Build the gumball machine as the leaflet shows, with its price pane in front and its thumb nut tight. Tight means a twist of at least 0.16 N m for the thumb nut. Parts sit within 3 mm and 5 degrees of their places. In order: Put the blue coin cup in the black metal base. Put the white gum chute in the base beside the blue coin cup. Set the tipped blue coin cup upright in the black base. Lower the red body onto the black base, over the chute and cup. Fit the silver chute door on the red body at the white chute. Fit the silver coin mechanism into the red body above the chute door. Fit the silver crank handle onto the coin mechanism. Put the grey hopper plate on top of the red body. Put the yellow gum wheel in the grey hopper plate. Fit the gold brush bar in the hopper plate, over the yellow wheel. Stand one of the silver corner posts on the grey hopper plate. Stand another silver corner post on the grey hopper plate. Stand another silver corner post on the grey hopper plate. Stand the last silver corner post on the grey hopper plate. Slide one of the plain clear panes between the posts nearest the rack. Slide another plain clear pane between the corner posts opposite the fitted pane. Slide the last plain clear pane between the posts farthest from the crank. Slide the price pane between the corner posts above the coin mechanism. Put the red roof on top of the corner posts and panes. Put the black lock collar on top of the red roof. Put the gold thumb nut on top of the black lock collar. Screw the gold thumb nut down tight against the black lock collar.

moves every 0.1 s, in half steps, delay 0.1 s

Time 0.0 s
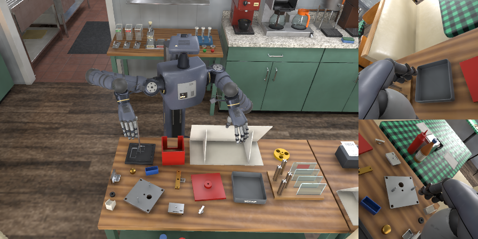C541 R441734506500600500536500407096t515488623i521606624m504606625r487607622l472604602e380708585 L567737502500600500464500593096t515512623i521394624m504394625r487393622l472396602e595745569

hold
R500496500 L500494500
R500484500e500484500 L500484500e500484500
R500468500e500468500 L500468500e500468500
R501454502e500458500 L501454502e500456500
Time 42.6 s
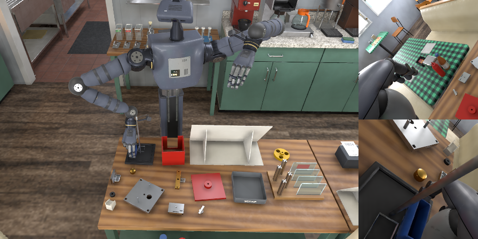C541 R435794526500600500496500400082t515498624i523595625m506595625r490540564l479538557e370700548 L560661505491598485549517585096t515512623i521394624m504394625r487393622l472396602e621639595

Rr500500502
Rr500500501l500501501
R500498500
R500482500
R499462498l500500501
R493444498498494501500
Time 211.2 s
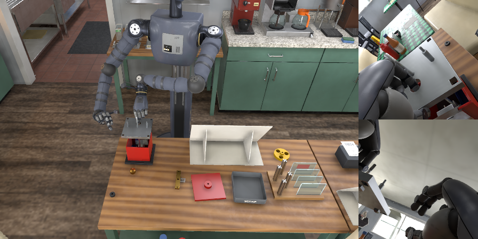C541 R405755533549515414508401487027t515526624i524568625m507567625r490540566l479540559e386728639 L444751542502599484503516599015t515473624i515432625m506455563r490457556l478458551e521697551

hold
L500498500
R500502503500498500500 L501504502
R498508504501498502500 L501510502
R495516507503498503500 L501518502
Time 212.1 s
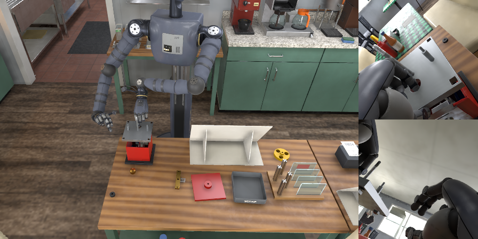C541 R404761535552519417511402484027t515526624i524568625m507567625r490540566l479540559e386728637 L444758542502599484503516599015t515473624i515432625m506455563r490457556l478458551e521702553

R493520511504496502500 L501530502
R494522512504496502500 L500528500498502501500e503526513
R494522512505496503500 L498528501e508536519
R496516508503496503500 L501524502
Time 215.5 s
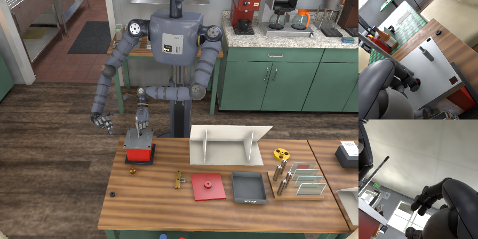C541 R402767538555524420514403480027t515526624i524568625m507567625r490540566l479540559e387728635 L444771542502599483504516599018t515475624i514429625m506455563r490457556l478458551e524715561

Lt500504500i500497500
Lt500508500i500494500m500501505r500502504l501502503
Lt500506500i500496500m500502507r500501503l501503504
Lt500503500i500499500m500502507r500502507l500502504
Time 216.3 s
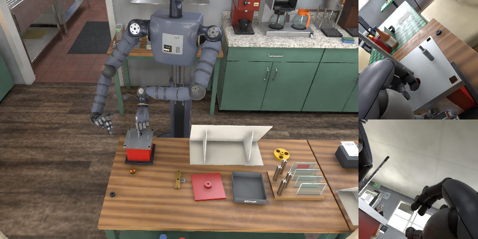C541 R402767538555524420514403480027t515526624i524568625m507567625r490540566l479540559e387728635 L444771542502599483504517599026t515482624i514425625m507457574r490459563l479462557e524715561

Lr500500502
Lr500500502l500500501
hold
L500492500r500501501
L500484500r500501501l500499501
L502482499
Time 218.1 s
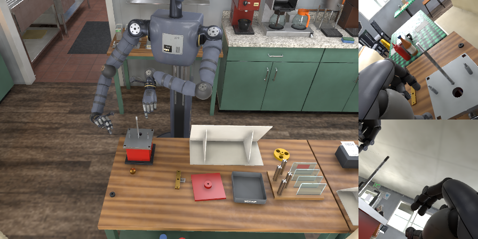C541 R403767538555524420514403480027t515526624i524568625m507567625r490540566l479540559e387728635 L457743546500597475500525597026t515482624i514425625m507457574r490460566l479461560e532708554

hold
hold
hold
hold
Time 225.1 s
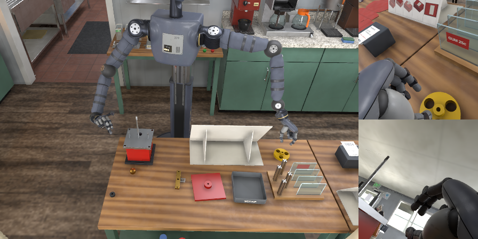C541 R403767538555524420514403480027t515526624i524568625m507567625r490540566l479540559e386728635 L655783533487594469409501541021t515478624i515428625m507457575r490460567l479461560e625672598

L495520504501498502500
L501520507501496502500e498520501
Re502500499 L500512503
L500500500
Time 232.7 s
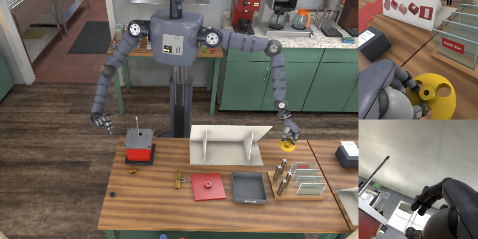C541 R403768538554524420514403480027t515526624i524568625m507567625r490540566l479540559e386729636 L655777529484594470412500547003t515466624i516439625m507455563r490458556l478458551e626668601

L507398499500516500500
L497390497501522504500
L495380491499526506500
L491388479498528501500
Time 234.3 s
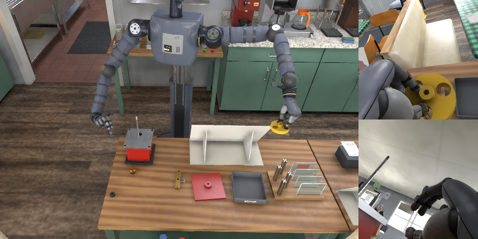C541 R403767538554524420514403480027t515526624i524568625m507567625r490540566l479540559e386728635 L621723502470593480467510594003t516465624i516439625m507455563r490457556l478458551e628654610

L403490475497526500500
L406490478496526498500
L406492485497526500500
L406492488496526501500
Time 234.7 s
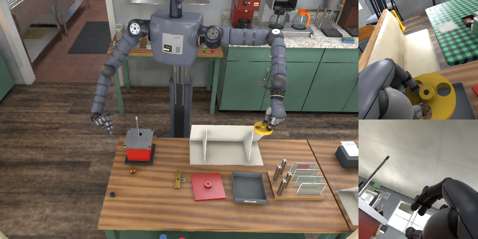C541 R402767538554524420514403480027t515526624i524568625m507567625r490540566l479540559e386728635 L599721498468593484487512598003t516465624i516439625m507455563r490457556l478458551e627659605

L407496490497526500500
L407498493497528500500
L405496497500530500500
R500498500 L405492497502532499500
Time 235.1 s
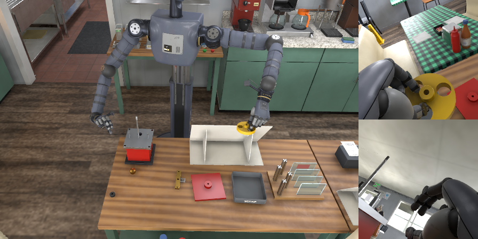C541 R402767538554524420514403480027t515526624i524568625m507567625r490540566l479540559e386728635 L579720496465593490508513599003t516465624i516439625m507455563r490457556l478458551e626665598

R500492497 L407494495503532500500
R502484493499502498500 L407498495503532500500
R505476491495504497500 L404498495503534500500
R507474489495506497500 L403498498500534500500
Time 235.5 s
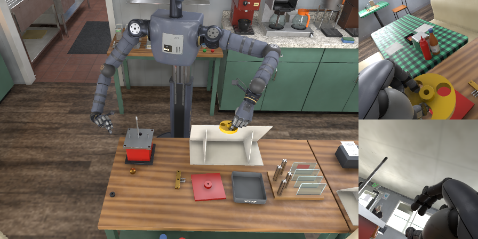C541 R403764537554522419512402482027t515526624i524568625m507567625r490540566l479540559e386727636 L557719496465594501533511594003t516465624i516439625m507455563r490457556l478458551e621674588

R504474489495506497500 L408500500500532500500
R504474489495504497500 L409498501503532500500
R504472489493504498500 L407496503503532500500
R506472488495506497500 L407496503502532499500
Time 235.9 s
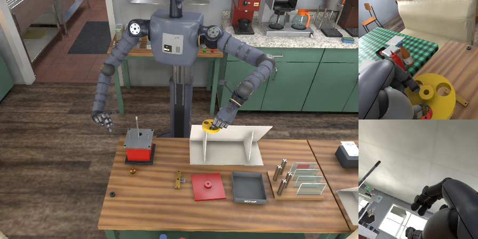C541 R404758534551518416510402485027t515526624i524568625m507567625r490540566l479540559e385727638 L537719497467594511555510583003t516465624i516440625m507455563r490457556l478458551e612682576

R507474487495506497500 L406496504502532499500
R506474488495504497500 L404498505502532499500e441518442
R507474489495504497500 L404500508502530499500
R507472489495506497500 L402500512502530496500
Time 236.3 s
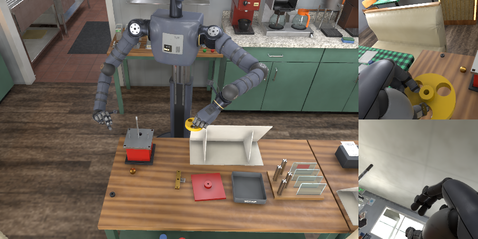C541 R405752531548513413507401489027t515526624i524568625m507567625r490540566l479540559e385727638 L516719498472594520574508567003t516465624i516440625m507455563r490457556l478458551e599687563

R507472489495506497500 L400500519502530496500
R507472489493504498500 L399498524502530496500
R507474489495504497500 L404502531502528496500e431502458
R507476489495506497500 L408502533502528496500
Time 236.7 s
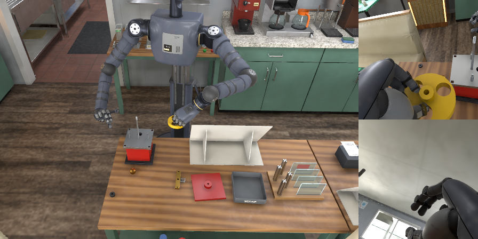C541 R407746528545509411504400492027t515526624i524568625m507567625r490540566l479540559e386728639 L494719503480594527588504548003t516465624i516440625m507455563r490457556l478458551e583689553

R507480492495504497500 L409500537502528496500
R505486496496502498500 L408500538503528497500
L405502535500528497500
L405504532500528497500
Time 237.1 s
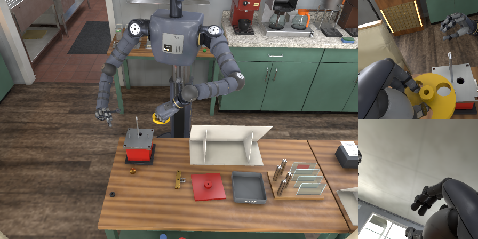C541 R408742527543505410502400495027t515526624i524568625m507567625r490540566l479540559e386729639 L474720512490594532596501528003t516465624i516440625m507455563r490457556l478458551e566690546

L409508530502526499500e411494482
L413512532503522500500
L414516536503520500500
L421518535500520500500e422498499
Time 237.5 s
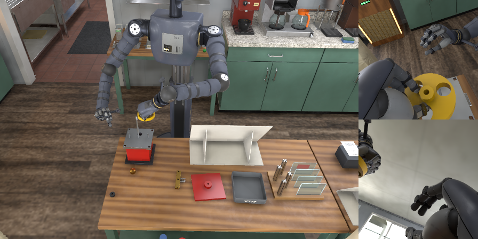C541 R408743527543505410502400495027t515526624i524568625m507567625r490540566l479540559e386729639 L454722519497594535600500510003t516465624i516440625m507455563r490457556l478458551e546690544

L439516526500516500500
L461510516500510500500
L483506508e484494500
hold
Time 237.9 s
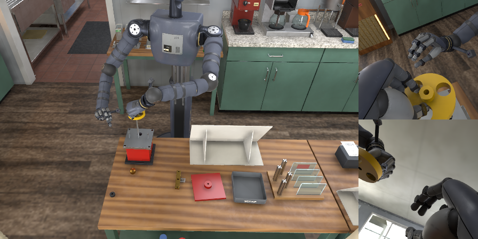C541 R407743527543505410502400495027t515526624i524568625m507567625r490540566l479540559e386729639 L445725523500594535600499501003t516465624i516440625m507455563r490457556l478458551e536689544

hold
hold
L499500498501500502500
L496504498501502502500
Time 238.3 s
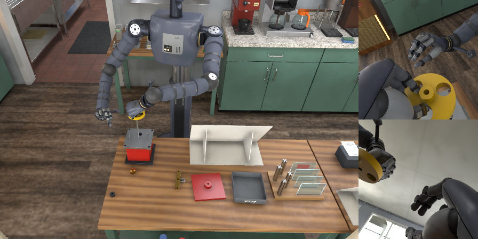C541 R408742527543505410502400495027t515526624i524568625m507567625r490540566l479540559e386729639 L445725523500593535600500501003t516465624i516440625m507455563r490457556l478458551e536688544

L497508500503504503500
L499510498503504503500
L500510497500504503500
L499506498500502503500
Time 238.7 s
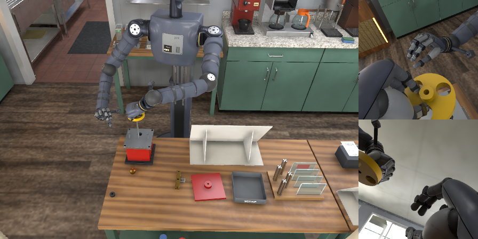C541 R408743527543505410502400495027t515526624i524568625m507567625r490540566l479540559e386729639 L444727523499593536600502498003t516465624i516440625m507455563r490457556l478458551e535690545

L500502500
hold
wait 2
L503502500
hold
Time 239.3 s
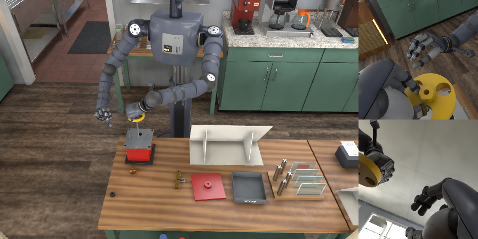C541 R408743527543505410502400495027t515526624i524568625m507567625r490540566l479540559e386729639 L444728523498593537600503498003t516465624i516440625m507455563r490457556l478458551e535690545

L500504500
L500504500
L501506502
L501506502
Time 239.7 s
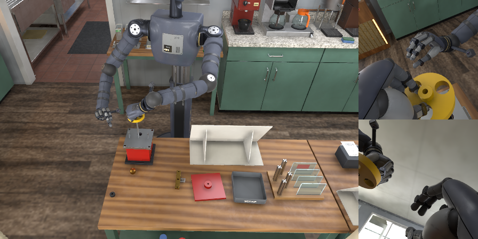C541 R408742527543505410502400495027t515526624i524568625m507567625r490540566l479540559e386729639 L444729523498593537600503498002t517465623i516440625m507455563r490457556l478458551e535691545

L498506501
hold
hold
hold
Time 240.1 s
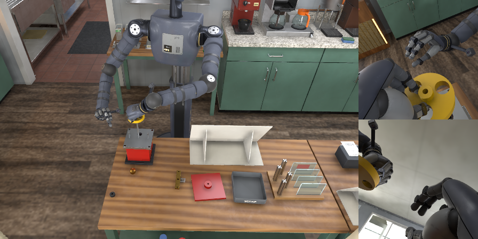C541 R408742527543505410502400495027t515526624i524568625m507567625r490540566l479540559e386729639 L444730523498593537600503498002t517465623i516440625m507455563r490457556l478458551e535691545

L500500500500502500500
L500502500498502501500
L500506500498504501500
L502508499497504503500
L500508500497504503500
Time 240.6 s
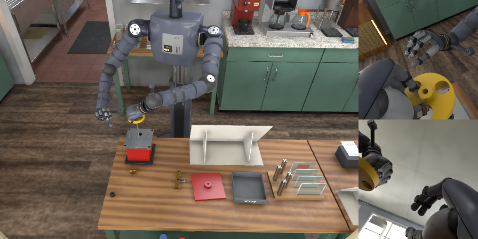C541 R408742527543505410502400495027t515526624i524568625m507567625r490540566l479540559e386729639 L444731523498593536600503495002t517465623i516440625m507455563r490457556l478458551e535692545

L500508500497504503500
L500510500
L500508500498502501500
L498508501
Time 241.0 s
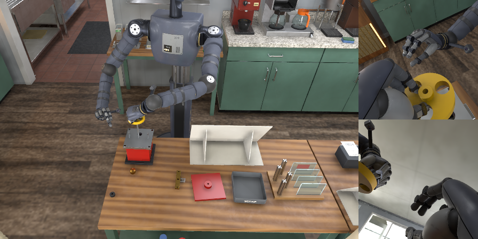C541 R408742527543505410502400495027t515526624i524568625m507567625r490540566l479540559e386729639 L444733523498594534600505493002t517465623i516440625m507455563r490457556l478458551e534693546

L498508501
L500506500
L500506500
L500504500
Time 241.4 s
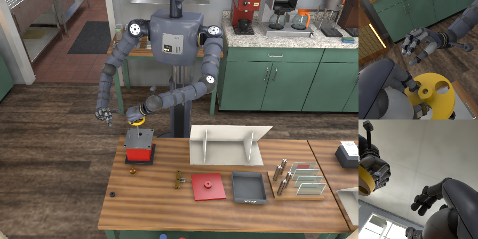C541 R408742527543505410503400495027t515526624i524568625m507567625r490540566l479540559e386729639 L444734523498594534600505493002t517465623i516440625m507455563r490457556l478458551e534694546

hold
hold
L500504500
L500512500
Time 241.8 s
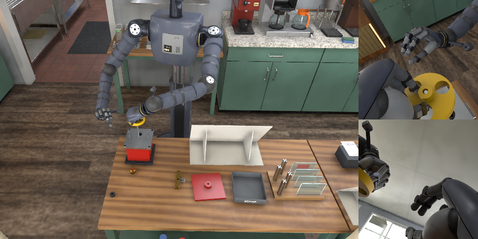C541 R408742527543505410502400495027t515526624i524568625m507567625r490540566l479540559e386729639 L444735523498594534600505493002t517465623i516440625m507455563r490457556l478458551e534694546

L501522502
L501528502
L501530502
L501530502
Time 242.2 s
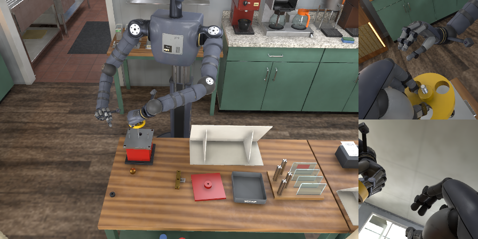C541 R408743527543505410502400495027t515526624i524568625m507567625r490540566l479540559e386729639 L445741523498594534600505493002t517465623i516440625m507455563r490457556l478458551e534697547

L500526500t503472487i506531484
L500524500
L500526500
L502526499
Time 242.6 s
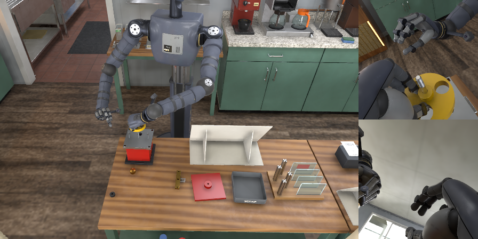C541 R408743527543505410502400495027t515526624i524568625m507567625r490540566l479540559e386729639 L444747523498594534600505493002t517465623i516440625m507455563r490457556l478458551e533699549

L500526497
L500528500
L500528500
L500526500
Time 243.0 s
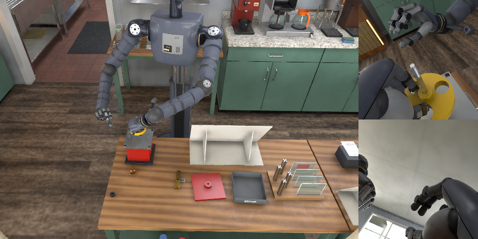C541 R408742527543505410502400495027t515526624i524568625m507567625r490540566l479540559e386729639 L445753523498594534600505493002t517465623i516440625m507455563r490457556l478458551e531702550

L498526501
L501528502e495502504
L501528502
L500526500
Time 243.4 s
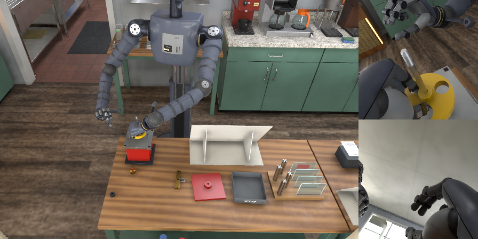C541 R407742527543505410502400495027t515526624i524568625m507567625r490540566l479540559e386729639 L445759523498594534600505493002t517465623i516440625m507456563r490457556l478458551e529703551

L500522500
L499514498
hold
L500500500
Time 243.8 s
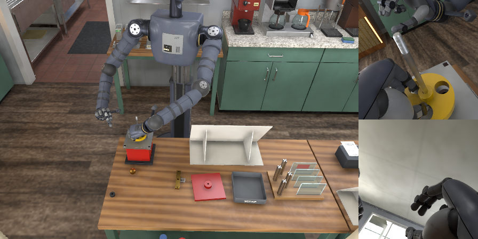C541 R408742527543505410502400495027t515526624i524568625m507567625r490540566l479540559e386729639 L444763523498594534600505493002t516465623i516440625m507456563r490457556l478458551e527704552

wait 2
L500502500
L502504499
L500508500500502500500
L500508500
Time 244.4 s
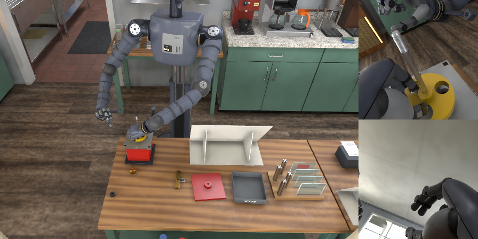C541 R408742527543505410502400495027t515526624i524568625m507567625r490540566l479540559e386729639 L445764523498594534600505492002t517465623i516440625m507456563r490457556l478458551e527704553

L500510500500502500500t502472487
L500510500
L500510500500502500500
L500508500
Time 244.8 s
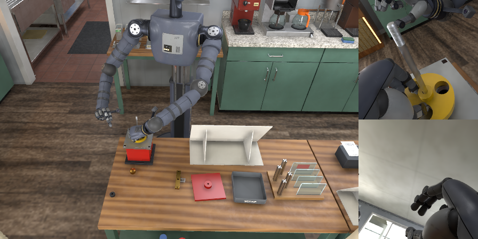C541 R408742527543505410502400495027t515526624i524568625m507567625r490540566l479540559e386729639 L444766523498594534599505491002t516465623i516440625m507456563r490457556l478458551e525704553

L500508500500502500500
L500506500
hold
hold
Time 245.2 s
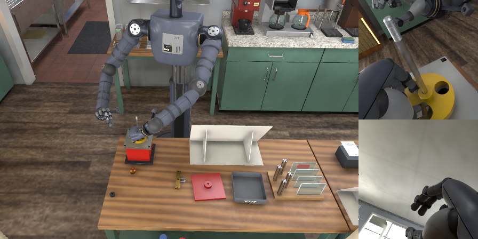C541 R408742528543505410503400495027t515526624i524568625m507567625r490540566l479540559e386729639 L444767523498594534599506490002t516465623i516440625m507456563r490457556l478458551e523704554

L501506502t502478491i505524489
Lt500492498i501508498
Lt500501500i500499500
Lt500502500i500498500
Lt500504500i500497500
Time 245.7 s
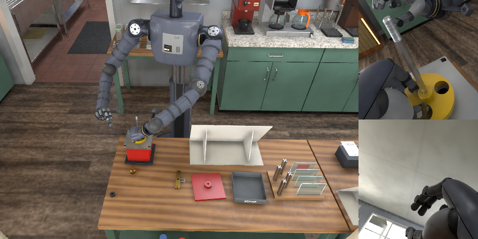C541 R408742527543505410503400495027t515526624i524568625m507567625r490540566l479540559e386729639 L444767523498594533599506490004t516465623i515439625m507455563r490457556l478458551e524704554

Lt500505500i500496500
Lt499511501i499490500m500499503r500501502l500502504
Lt498513501i499488500m500501504r500502506l500501503
Lt498514502i499490501m499502508r500501504l501502506
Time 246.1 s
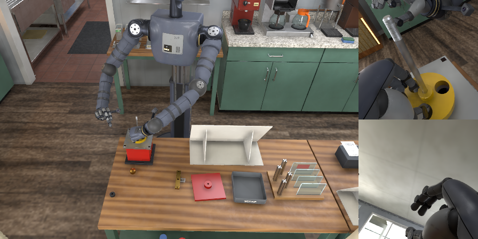C541 R408742527543505410502400495027t515526624i524568625m507567625r490540566l479540559e386729639 L444767523498594534599506490010t517469623i515433625m507455564r490458557l478459552e523704554

Lt498513502i500499501m499501508r500501503l500501503
L504506499t497511501r500502504
Lt497510501i500504500m500500502l500500502
Lt497509501m500500502
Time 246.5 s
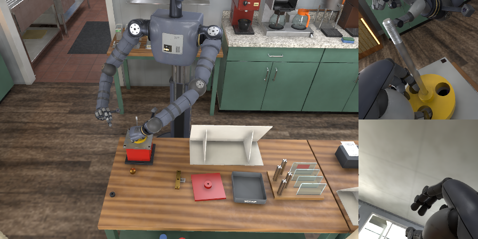C541 R407742528543505410502400495027t515526624i524568625m507567625r490540566l479540559e386729639 L444767523498594534599505490019t516476624i515428626m506457573r490460563l478461556e523704554

Lr500500502
Lt497507501l500500502
Lt496507501r500499501
R502492499e498490501 L507500499t496506501r500499501e503494500
R502476499e498476501 L507484499l501500501e503478500
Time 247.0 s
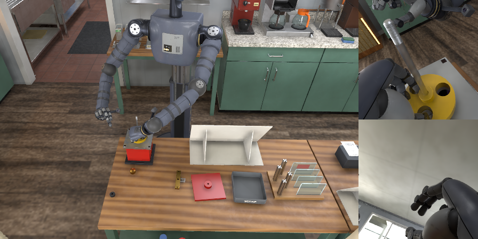C541 R407742528543505410502400495027t515526624i524568625m507567625r490540566l479540559e386728639 L444766523499594534599505490021t516479624i515430626m506457574r490460566l478461559e523703554

R502460499e500462503 L504466499500500500500t497504501e503464500
R501450502e498456504 L503450500t499502501e504458499
R501448502e497454505 L501448502t501496500e506456498
R500454500e497458503 L501454502t502494499e502458499
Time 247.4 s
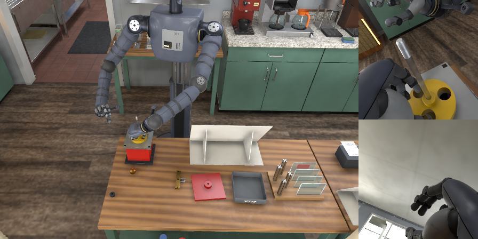C541 R408733527543505410503400495027t515526624i524568625m507567625r490540566l479540559e386719640 L445758523499594534599505490026t512484626i515430626m506457574r490460566l479461560e524695553

R500460500e500460500 L498460501t502494499e500460500
R500462500e500460500 L498462501t502496499e498460501
R500462500e502460499 L500462500e498460501
R500470500e505462496 L500468500e494460502
